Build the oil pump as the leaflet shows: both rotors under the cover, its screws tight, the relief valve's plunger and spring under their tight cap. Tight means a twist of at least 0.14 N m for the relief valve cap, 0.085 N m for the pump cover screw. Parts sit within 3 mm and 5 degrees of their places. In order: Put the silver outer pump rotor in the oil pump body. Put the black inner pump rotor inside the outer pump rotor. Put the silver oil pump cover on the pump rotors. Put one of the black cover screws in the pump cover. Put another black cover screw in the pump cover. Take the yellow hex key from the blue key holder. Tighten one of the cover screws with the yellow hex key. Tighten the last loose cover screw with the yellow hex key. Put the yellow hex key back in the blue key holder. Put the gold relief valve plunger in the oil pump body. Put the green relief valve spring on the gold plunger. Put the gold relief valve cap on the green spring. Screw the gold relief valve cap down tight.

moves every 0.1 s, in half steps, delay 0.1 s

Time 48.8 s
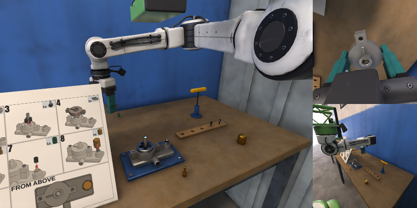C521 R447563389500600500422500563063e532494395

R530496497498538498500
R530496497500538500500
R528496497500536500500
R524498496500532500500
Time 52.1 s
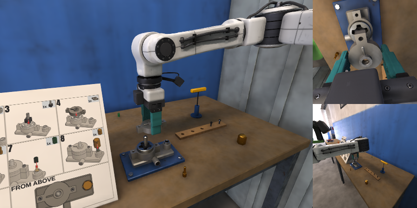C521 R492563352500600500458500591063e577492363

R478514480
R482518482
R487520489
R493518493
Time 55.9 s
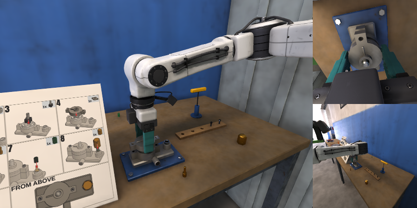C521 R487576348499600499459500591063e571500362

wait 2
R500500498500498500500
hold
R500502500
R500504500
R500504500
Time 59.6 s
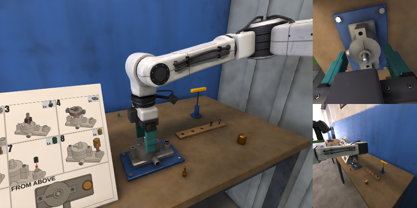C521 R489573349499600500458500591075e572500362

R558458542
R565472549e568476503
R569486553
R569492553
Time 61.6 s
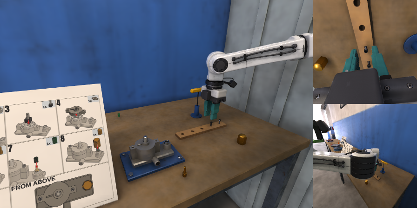C521 R556578398500600499458501591028e627499354

R506510501
hold
hold
hold
R500504500
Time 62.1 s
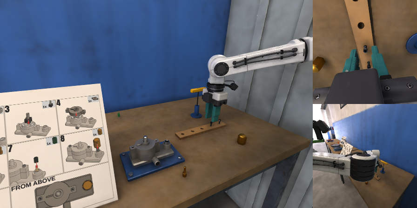C521 R557580398500600500458500591028e628501354

R500510500
R502516500
R502520502
R502518502
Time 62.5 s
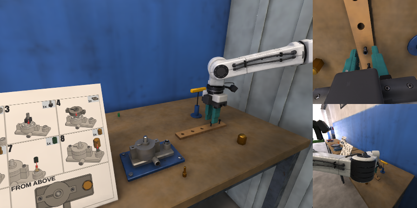C521 R557583399500600500458500591028e628502354

R500516500
R502510500
R502508500
hold
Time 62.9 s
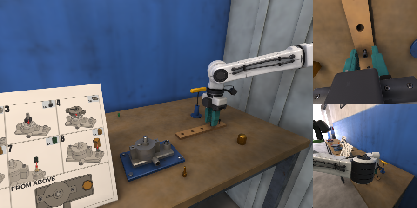C521 R557586399500600500458500591028e627504354

hold
R500498500500500500472
hold
hold
hold
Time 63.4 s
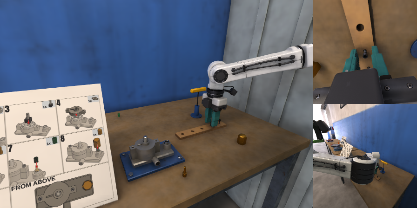C521 R558586399500600500458500591027e627505354

hold
hold
hold
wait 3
R500488498e500486502
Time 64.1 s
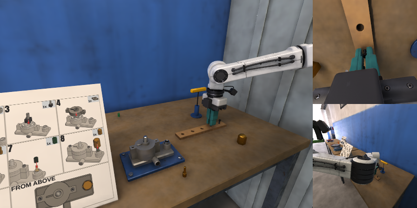C521 R558586399500600500458500591009e627505354

R500474498
R498464498
R492456497
R477448488
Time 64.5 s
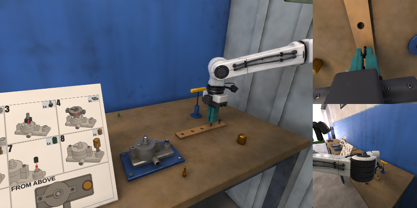C521 R558582399500600500458500591009e628501354

R462438478
R449440469e473460511
R439448465
R434460461
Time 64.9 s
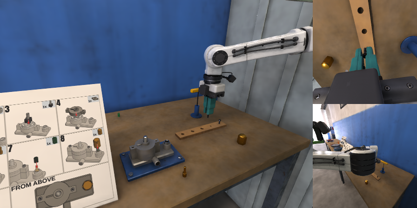C521 R550570394500600500458500591009e625494355

R432468459
R430474454e454484515
R428478454
R428482454
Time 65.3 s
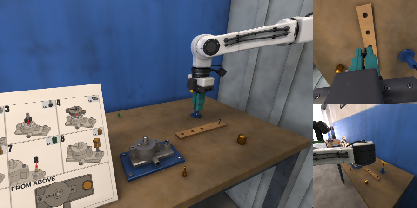C521 R536562386500600500458500591009e616490358

R430484454e444490514
R428484454
R428488454
R428492454e439496508
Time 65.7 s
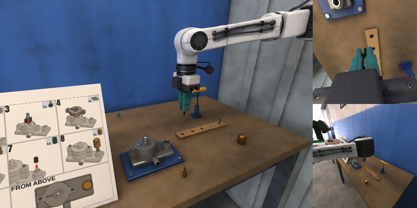C521 R521558376500600500458500591009e604488361

R429490452
R429492452
R429494452e431496503
R429498450
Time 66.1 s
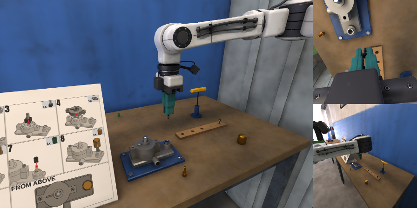C521 R505557366500600500458500591009e591488362

R431500451
R433504449e430504495
R435506447
R439516445
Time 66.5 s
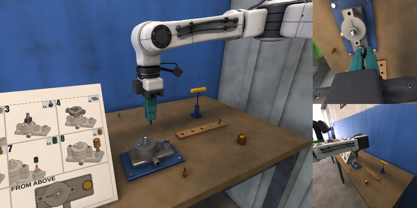C521 R490557355500600500458501591009e575488362

R447528448
R464536462e457518491
R482540478
R495534491
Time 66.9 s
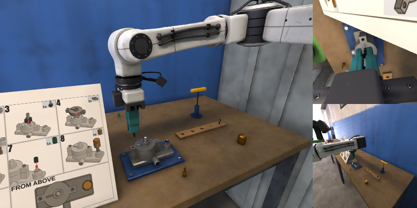C521 R479562345501600500458501591009e563491360

R498524496
R500512498
R500504500
hold
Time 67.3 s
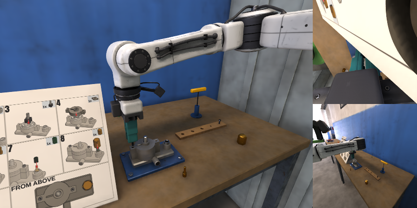C521 R478568343500600500458500591009e562494360

hold
R500500500
R500502502
hold
R502502502
hold
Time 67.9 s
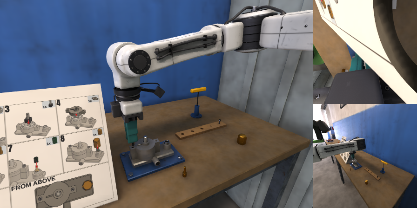C521 R478568344500600500458500591009e562495360

R500502500
R498504500
R500506500
R500506500
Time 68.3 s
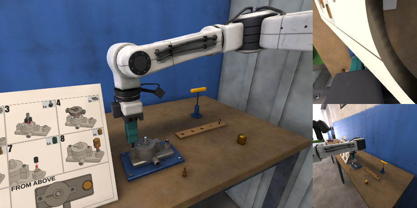C521 R478569344500600500458500591009e562495360

R500506498
R500506500
R500506500
R500506500
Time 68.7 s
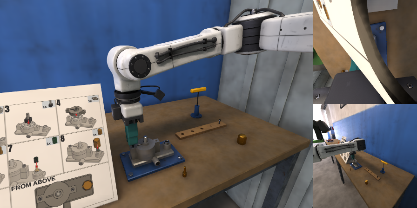C521 R479570344500600500458500591009e562496360

R500506500
R500506500
R500506500
R500504500
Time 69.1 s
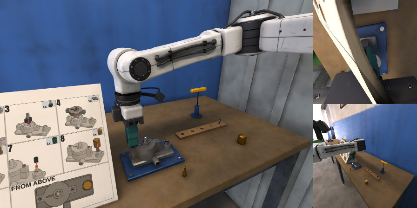C521 R478572344500600500458500591009e562497360

R500504500
hold
hold
hold
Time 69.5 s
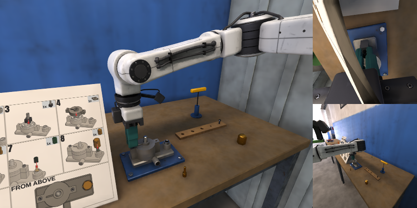C521 R478572344500600500458500591009e562498360

hold
R502500500
R502502500
R500504500
R500504500500506500500
R500502500500512500500
R500502500500516500500
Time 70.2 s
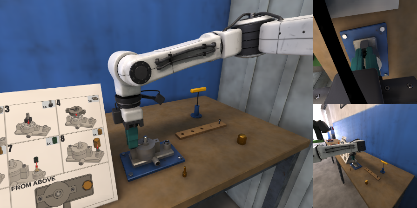C521 R479573344500600500461500592009e562498360

R500504500500520500500
R500504498500520500500
R500502500500516500500
R500500500500510500500
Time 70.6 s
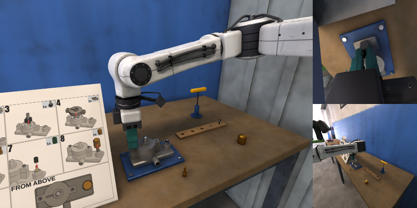C521 R479574344500600499474501597009e562499360

R500500500500506500500
R500500500500504500500
hold
hold
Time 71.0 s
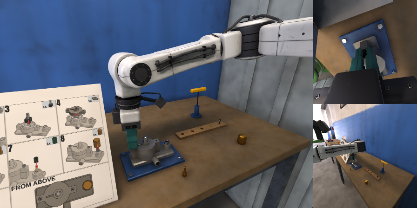C521 R478574344500600499478501598009e562499360

R500500498500500500515e498490500
hold
hold
R500500500
